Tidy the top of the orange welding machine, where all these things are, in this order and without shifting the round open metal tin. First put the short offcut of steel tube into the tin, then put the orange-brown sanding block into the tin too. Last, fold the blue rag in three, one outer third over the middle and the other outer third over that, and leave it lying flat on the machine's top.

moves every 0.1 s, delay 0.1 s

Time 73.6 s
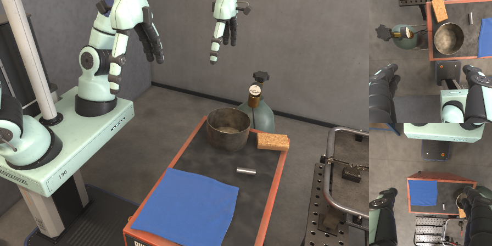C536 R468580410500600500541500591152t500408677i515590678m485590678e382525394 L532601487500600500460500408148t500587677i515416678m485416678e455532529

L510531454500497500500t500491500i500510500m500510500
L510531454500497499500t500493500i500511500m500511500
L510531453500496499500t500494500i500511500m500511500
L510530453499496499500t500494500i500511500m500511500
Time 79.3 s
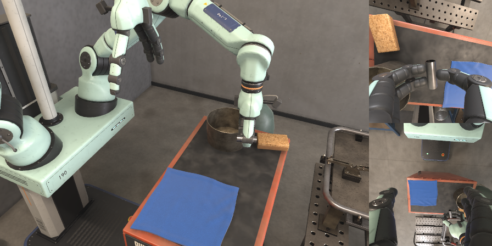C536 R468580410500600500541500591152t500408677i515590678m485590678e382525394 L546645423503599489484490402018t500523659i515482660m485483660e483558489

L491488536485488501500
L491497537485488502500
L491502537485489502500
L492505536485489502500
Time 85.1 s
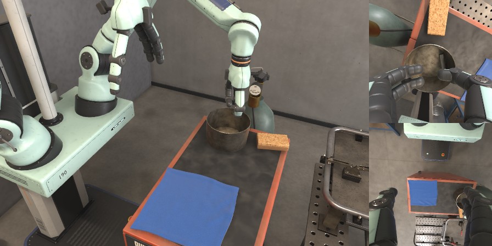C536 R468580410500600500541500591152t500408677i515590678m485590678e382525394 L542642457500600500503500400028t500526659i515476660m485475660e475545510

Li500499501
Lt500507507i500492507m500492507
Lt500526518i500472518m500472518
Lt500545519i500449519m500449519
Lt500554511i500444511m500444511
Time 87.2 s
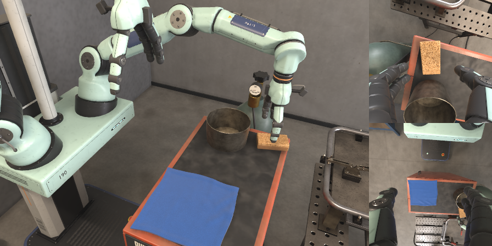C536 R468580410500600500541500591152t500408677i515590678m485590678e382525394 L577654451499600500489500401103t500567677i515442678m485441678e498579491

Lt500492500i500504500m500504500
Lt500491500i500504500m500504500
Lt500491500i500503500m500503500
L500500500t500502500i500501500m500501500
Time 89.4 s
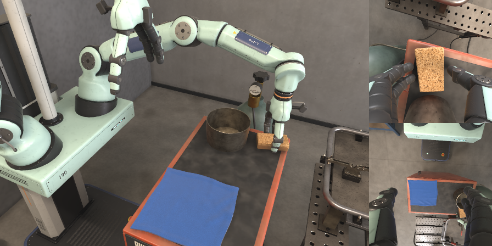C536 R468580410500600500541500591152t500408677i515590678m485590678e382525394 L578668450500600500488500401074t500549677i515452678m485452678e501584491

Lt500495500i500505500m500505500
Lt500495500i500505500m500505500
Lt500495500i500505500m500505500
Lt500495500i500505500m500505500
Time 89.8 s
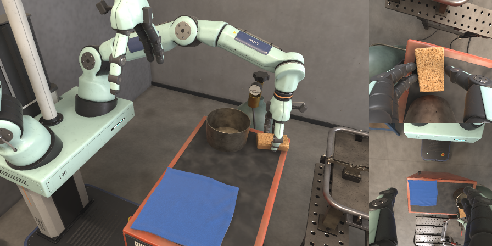C536 R468580410500600500541500591152t500408677i515590678m485590678e382525394 L578668450500600500488500401065t500544677i515457678m485457678e501584491

Lt500495500i500505500m500505500
Lt500499500i500506500m500505500
Lt500495499i500504499m500504499
Lt500487497i500509498m500509498
Lt500479495i500513497m500514497
L500493500t500478495i500514497m500515497
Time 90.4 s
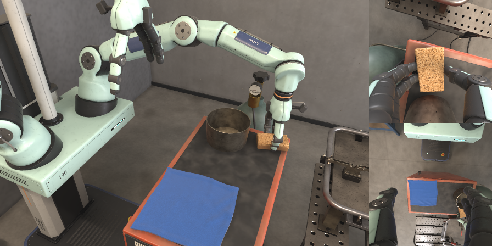C536 R468580410500600500541500591152t500408677i515590678m485590678e382525394 L578668450500600500488500401057t500541677i515461678m485461678e501584491

L500482500i500516497m500516497
L496470501t500479495
L492462502500499500500e492480507
L486456503500498500500
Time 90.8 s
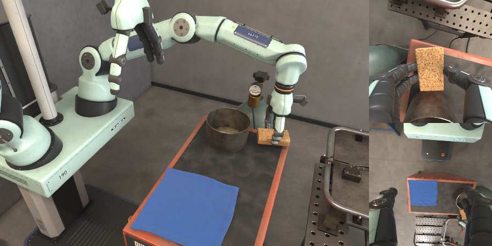C536 R468580410500600500541500591152t500408677i515590678m485590678e382525394 L577659450500600500488500401056t500540676i515461678m485461678e499581491

L480455504500497501500
L472461504500497501500
L464470505500496500500
L459481507500495500500
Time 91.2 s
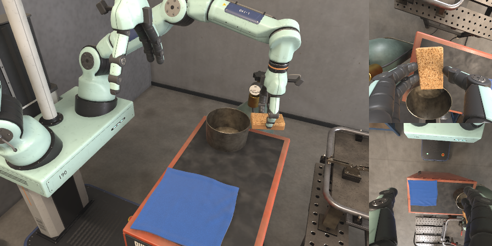C536 R468580410500600500541500591152t500408677i515590678m485590678e382525394 L568643452500600500492500400056t500540676i515461678m485461678e493567496

L457490508500494501500
L456499508500494501500
L455504508500495501500
L457506507500495501500
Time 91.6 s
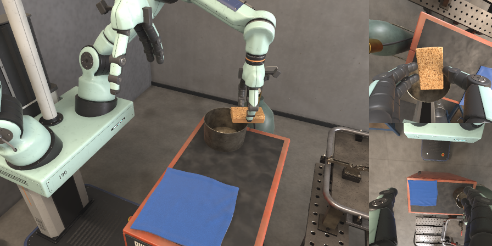C536 R468580410500600500541500591152t500408677i515590678m485590678e382525394 L548640456501600500501500400056t500540676i515461678m485461678e478548508

L467507506500496501500
L478507504500497501500
L490504502
L497501500
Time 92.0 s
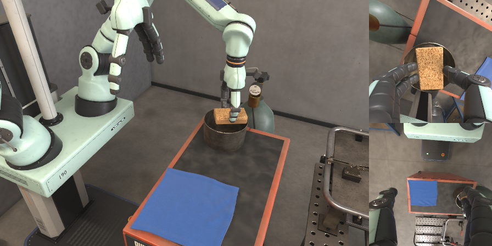C536 R468580410500600500541500591152t500408677i515590678m485590678e382525394 L537642457500600500506500400056t500540676i515461678m485461678e473543511

hold
hold
hold
L498510502e504503503
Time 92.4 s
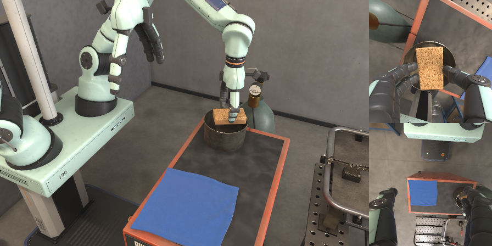C536 R468580410500600500541500591152t500408677i515590678m485590678e382525394 L537643457500600500506500400056t500540676i515461678m485461678e473543511

L497521503
L498527503
L502524502
L505520501
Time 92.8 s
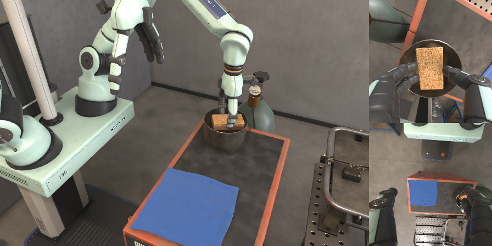C536 R468580410500600500541500591152t500408677i515590678m485590678e382525394 L537651458500600500506500400056t500540676i515461678m485461678e475545512

L508514501
L509508501
L508503501
L507501500
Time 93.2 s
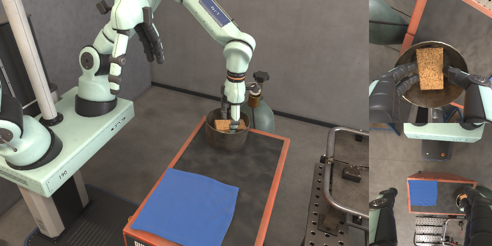C536 R468580410500600500541500591152t500408677i515590678m485590678e382525394 L540656459500600500506500400056t500540676i515461678m485461678e479548510

L508499500
hold
L501500500
L494501499
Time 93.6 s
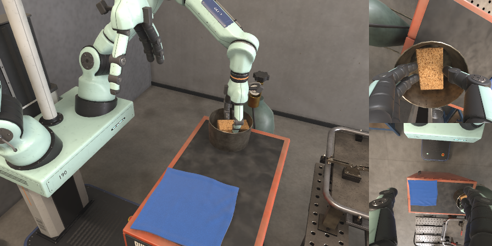C536 R468580410500600500541500591152t500408677i515590678m485590678e382525394 L542656459500600500506500400056t500540676i515461678m485461678e480549510

L489503498
L489505498
L493508499
L496510499
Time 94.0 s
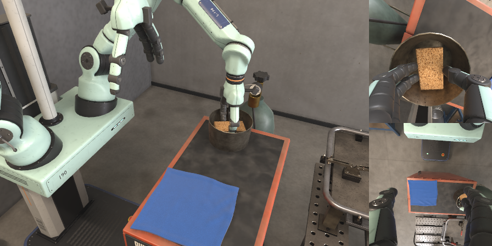C536 R468580410500600500541500591152t500408677i515590678m485590678e382525394 L539658458500600500506500400056t500540676i515461678m485461678e479548510

L498510499
L499506500
hold
hold
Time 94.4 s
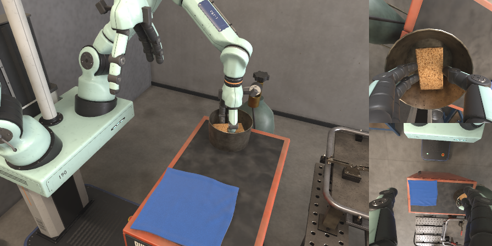C536 R468580410500600500541500591152t500408677i515590678m485590678e382525394 L538660458500600499506499400056t500540676i515461678m485461678e479548510

R500506496500501499500t500501500i500499500m500499500 L501502501t500485497i500513498m500513498
R500512491499501497500t500505500i500495500m500495500 L503500501t500495499i500504499m500504499
R500519485498502496500t500508500i500492500m500492500 Lt500501500i500499500m500499500
R499523483498502495500t500510500i500490500m500490500 L501500500
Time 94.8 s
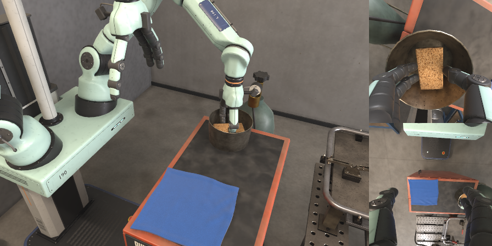C536 R468585407504600499543500590149t500413677i515585679m485585679e379525392 L539660458500600499506499400058t500541676i515460678m485460678e479548510

R499527480498502494500t500510500i500490500m500490500
R499529479498503493500t500509500i500489500m500489500 L500498500t500501500i500499500m500499500
R499530478498503493500t500507499i500490499m500489499 L501487500t500502500i500498500m500498500
R499529478497503493500t500506499i500490499m500490499 L501474500t500502500i500497500m500497500
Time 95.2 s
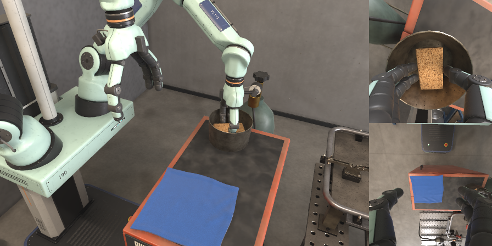C536 R468595399511599496546499589127t500424677i515574679m485573679e374525389 L539659458500600500506500400061t500542676i515459678m485459678e479548509

R498529478498502493500t500506500i500490500m500490500 L500462500i500498500m500498500
R498529479498502493500t500507500i500489500m500490500 L497458499i500499500m500499500
R499530478498503493500t500508500i500488500m500489500 L491459493500502497500
R499530478498503492500t500508500i500488500m500488500 L483465486499505494500e479483509
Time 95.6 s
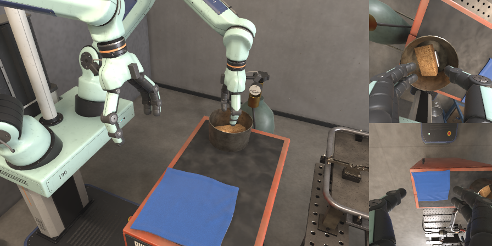C536 R468608390520598492548497587107t500431677i515561678m485561678e368526386 L538644458501600500506499400064t500544676i515457678m485457678e475544511

R498530478498503492500t500509500i500489500m500488500 L472479476498509491500
R498530478497502493500t500509500i500489500m500488500 L464493470497512488500
R499530478497502493500t500509500i500488500m500488500 L460501466497513486500
R499530478498502493500t500509500i500488500m500488500 L460502466498512485500
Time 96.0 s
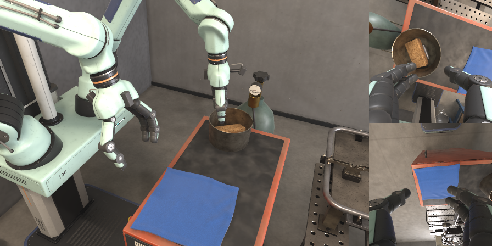C536 R468621381529595488551495586083t500442677i515547678m485547678e364526383 L526636447515599495491496400064t500544676i515457678m485457678e465537514

R499530478498503492500t500509500i500488500m500488500 L460503466498512486500m500501500
R500531478498503492500t500510500i500489500m500489500 L460504466499512486500
R500532479498503493500t500510500i500495500m500495500 L461508467499512485500
R499530482498502494500t500511500i500495500m500496500 L462511468500511486500
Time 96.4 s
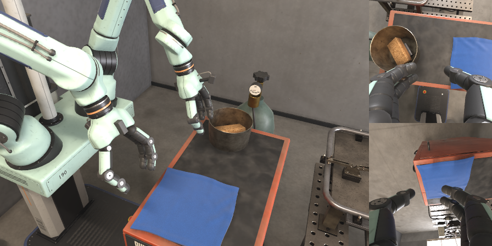C536 R468635371539590484554491583056t500455677i515533678m485533678e365527381 L508638431537592488472499404064t500544676i515457678m485457678e452530510

R499521489499501496500t500511500m500498500 L473510478500508490500
R500511496t500501500i500499500m500499500 L486507488500504495500
R501506499499500499500t500505499i500494499m500494499 L494505495500502497500
R501506499t500502500i500499500m500499500 L495505496500502498500
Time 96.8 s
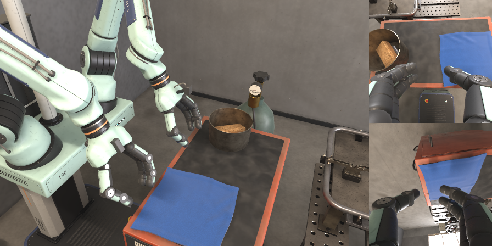C536 R468641368543589483555489583047t500462677i515531678m485531678e367527381 L501641424545588486464503407064t500544676i515457678m485458678e450530505

R500507498500500499500t500505500 L494505495500502498500
R500506498500501499500t500501500 L494505495500502498500
R501505500t500506499i500497499m500496499 L494505495500501497500
R501506500t500502500i500501500m500501500 L494505495500501497500
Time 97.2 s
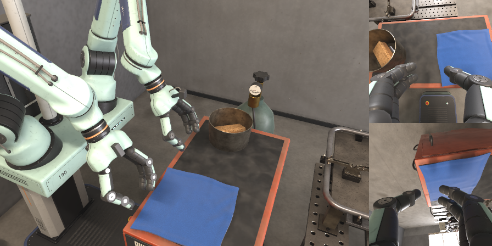C536 R468644367544588482555489583041t500466676i515529678m485530678e368527381 L499644422547587484462504408064t500544676i515457678m485458678e449530503

R500506499500500499500 L493505495500502498500
R500506499 L493507495501502498500e490499488
R500506500 L493506495501502498500e479496482
R500506499 L493505495500502498500e472495480
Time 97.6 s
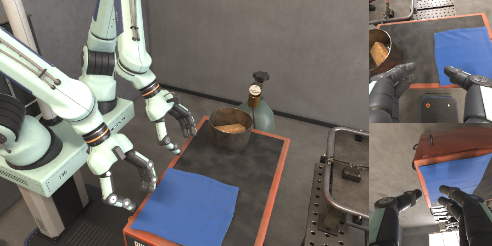C536 R469647367544588482555489583040t500468676i515530678m485530678e370527381 L496646420550585484460506409064t500544676i515457678m485458678e447530499

R500504499 L494506496501502498500e470495478
R500503500 L494508497e467497476
R500503501 L496504497500501498500e464498477
R500504501 L497500496499501497500e464499481
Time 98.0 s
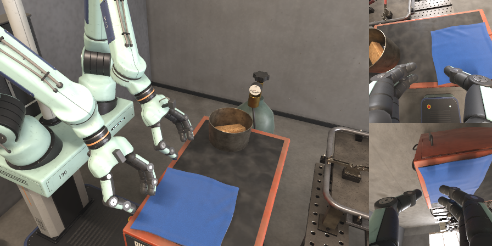C536 R469649367544588482555489583040t500468676i515530678m485530678e372527381 L493649418552584483458508410064t500544676i515457678m485458678e431528487

R501503501 L497500496e472501483
R501503501 L497503497500501498500e478502485
R500503500 L497504497501501498500e481503486
R499504500 L496503497501501498500e481504486
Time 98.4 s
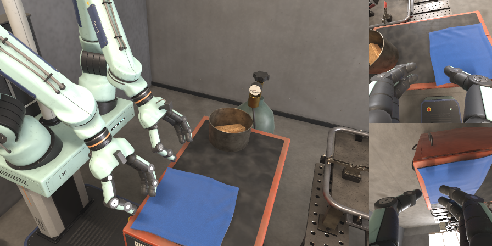C536 R469650367544588482555489583040t500468676i515530678m485530678e374527381 L492650417554582482457509410064t500544676i515457678m485458678e421528481

R500503501 L495503496500501498500e481504486
R501503501 L495504496500501498500e481504486
R501503500499500499500 L496504497500501498500e481505487
R500503500 L496504497e482506487
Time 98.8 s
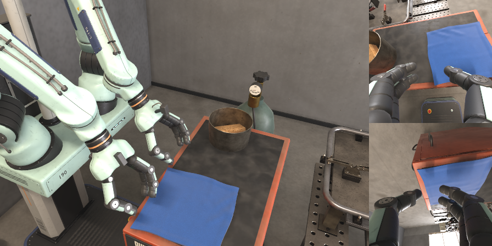C536 R469652367545588482555489583040t500468676i515530678m485530678e375527382 L490651415556581482456510411064t500544676i515457678m485458678e413530475

R500503501 L496504497500501498500e483506488
R500503501 L496504496501501498500e484506488
R500504501 L496504497501501498500e484506489
R501505501 L493506494500502497500e475510483
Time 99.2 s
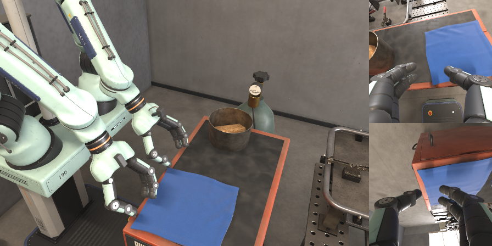C536 R469653368545587482555489583040t500468676i515530678m485530678e377527382 L489653414558580481455512412064t500544676i515457678m485458678e406533470

R501509502 L489510491501503496500e461519474
R500509502 L489510491501503496500e462520476
L494505494500501497500e479512487
hold
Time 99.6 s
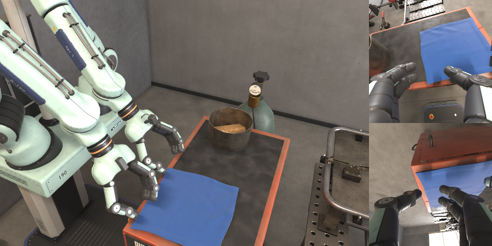C536 R469656368545587482555489583040t500468676i515530678m485530678e380528383 L485656411561577480452515413064t500544676i515457678m485458678e395538463

hold
hold
R500508501 L498508497500501500500t500499501i500502500m500502500
R500517503 L497516495500502500500t500495501i500505500m500506500
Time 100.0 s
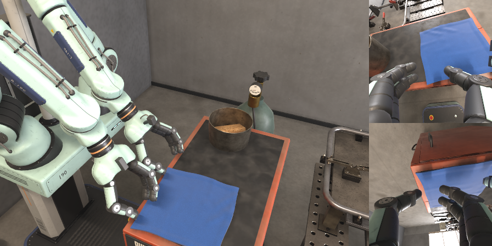C536 R469657368545587482555489583040t500468676i515530678m485530678e381528383 L485657410561577480452515413064t500544676i515457678m485458678e393540461

R500521504 L497521494t500492500i500509500m500509500
R500521503 L497521494500502500500i500511500m500506500
R499520503 L496521494t500494500i500505500m500506500
R499518502e513509486 L498518497t500495500i500505500m500505500
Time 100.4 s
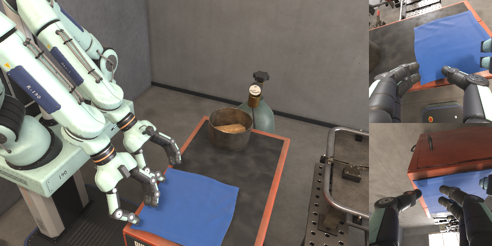C536 R469666370545588482555489583040t500468676i515530678m485530678e390530382 L484666408560577478450515414047t500536677i515467678m485465678e388548452

R500513502501500500500e509508486 L499514498500501500500t500495499i500503499m500505499
R500507501e505505491 L500508500t500499500i500502500m500501500
Lt500498499i500502499m500502499
Ri500501501 Lt500496499i500504499m500504499
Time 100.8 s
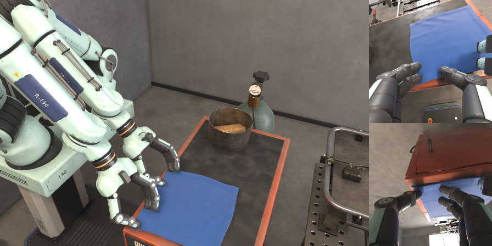C536 R469669370545588482555488583040t500468676i515530677m485530678e392532379 L483669407561576478450515415040t500532676i515469678m485469678e386552449

L500503501t500495499
Rt500501500
Ri500501501
Ri500501501 Lt500499500
Rt500503500i500498500m500497500 L500502500501500500500t500496500i500502500m500505500
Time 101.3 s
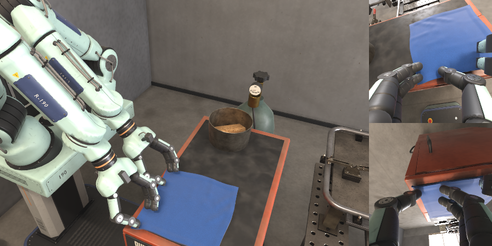C536 R469669370545588483555488583040t500468676i515530678m485530678e392532378 L483669407560576478450515415035t500529675i515473677m485470677e386552449

R501503502501502500500t500505500i500496500m500496500 L500503499502502500500t500491498i500506499m500508499
R502503503501504500500m500496500 L500503497503503499500t500487497i500508498m500511498
R502503504502505500500t500500501i500496500m500496500 L499503497503504499500t500488497i500508498m500511498
R502503505502504500500i500495500m500496500 L499502496503504499500t500491497i500507498m500510498
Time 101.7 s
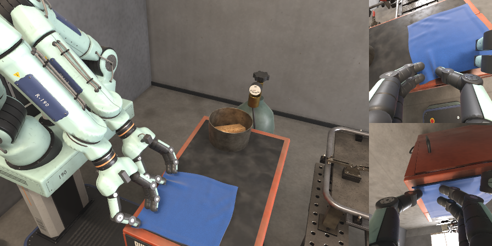C536 R469669371545588482559487580035t500469677i515528678m485526678e392532379 L483669406561576478447518417017t500518673i515480675m485478676e386552448

R502504506503504499500i500496500m500496500 L499502496503504499500t500494498i500506499m500509498
R502504506504505499500t500501499i500496500m500496500 L499502495503504499500t500495499i500506500m500508499
R501505507504505499500i500496500m500496500 L498502496503504499500t500496500
R502505508504504499500t500502499i500496500m500496500 L498502496503504500500t500497500i500504500m500505500
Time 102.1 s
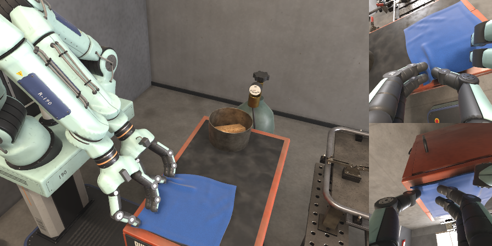C536 R470669372544587480564485575035t500465677i515523678m485522678e393532379 L482669404561576478443523421004t500512672i515486675m485484675e386552448

R501505508505503499500t500501499i500496500m500496500 L499502496502504500500t500496499i500504499m500506499
R501506507505503499500t500501499i500496500m500496500 L500502497501503500500t500496499i500504499m500507499
R500506507t500501500i500496500m500496500 L500502498501501500500m500507499
R500506506504501500500t500500501i500496500m500496500 Lt500497500i500503500
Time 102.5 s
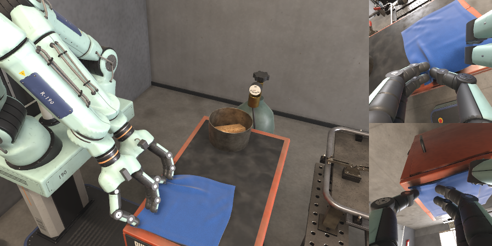C536 R470669372544587479566483573034t500461676i515519678m485518678e394532379 L482669403561576478440526424000t500508671i515490674m485487675e386552448

Rt500499500i500496500m500496500 Lm500506499
R500505504i500496500m500496500 L501501500t500497500i500502500m500506499
R501502503505501501500i500496500m500496500 L503499499500500502500i500502500m500507499e509495503
R503499501505501502500t500499500i500496500m500496500e501497509 L505496499501500503500t500496499i500503500e518489506
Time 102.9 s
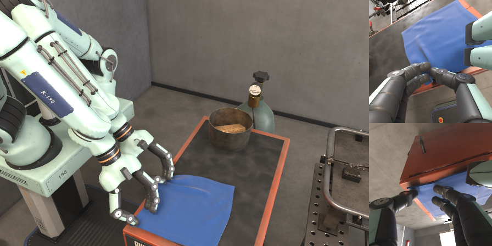C536 R470669373544588480566484573033t500459676i515515678m485513678e394532380 L482669403560577478440526424000t500508672i515492674m485488675e387551449

R505497501505501503500t500499501i500496500m500496500 L506494499501500504500m500508498e522486509
R506494500504500502500i500496500m500495500e499497505 L505493499501500504500t500495498i500503499e523485510
R507492498503500502500t500500501i500496500m500495500e496499498 L504492499501500504500t500494498i500503499m500508497e523485511
R506491497502500503500i500496500m500495500 L504492498501500503500e524486511
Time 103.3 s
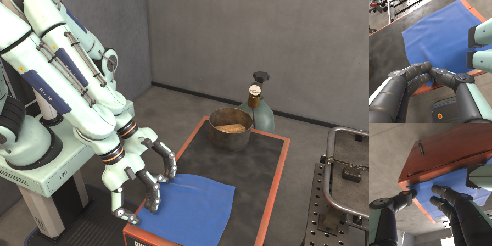C536 R472667373540590483567484572029t500457677i515510678m485508678e394531384 L484667403556580480439524425000t500508673i515494675m485489676e395547452

R505492498502500503500t500499500i500496500m500495500 L505493498501500503500i500503499e523488511
R505491499502500503500i500496500 L506492499501500504500t500494498m500509497
R505490497502500504500i500496500 L506490498502500505500
R506490498502500505500t500503499i500499499m500501499 L506489498502500505500i500504499
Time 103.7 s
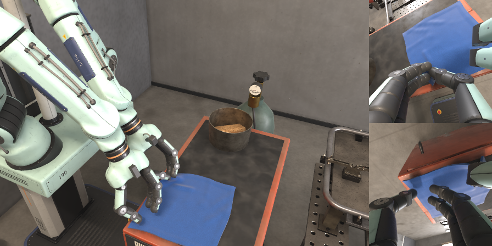C536 R474663372536592485568485572025t500457677i515506678m485503678e392531381 L485664402552583481437522425000t500507673i515494675m485489677e405541457

R504494500502500503500t500509499i500496498m500498498 L504493499t500493497
Rt500502500i500502500m500504500 Lm500510496
Rt500503500
Rt500504500
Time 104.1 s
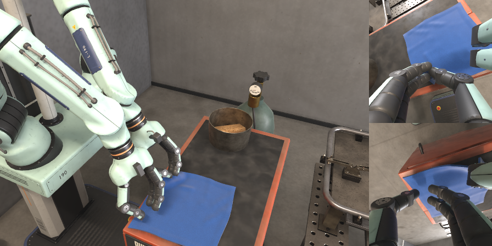C536 R475661372532594487569486571020t500462676i515504677m485504677e391532378 L487661401549585482437521425000t500507673i515494675m485489677e413538461

hold
hold
Rt500504500
Rt500504500
Rt500504500
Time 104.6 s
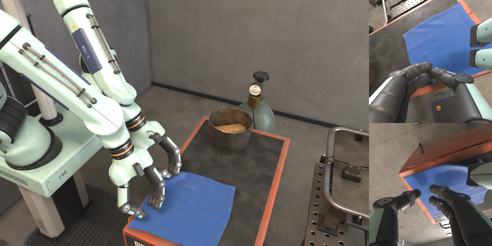C536 R475661372532594487569486571017t500467676i515506678m485507678e391532378 L487661401549585482437521425000t500507673i515495675m485489677e413538461

Rt500504500
Rt500504500
Rt500504500
Rt500504500
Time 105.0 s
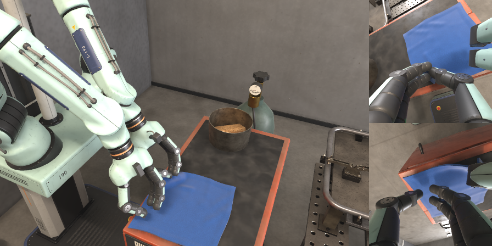C536 R475661372532594487569486571012t500472676i515506678m485507678e391532378 L487661401549585482437521425000t500507673i515495675m485489677e412538461

Rt500504500
Rt500504500
Rt500504500
Rt500504500
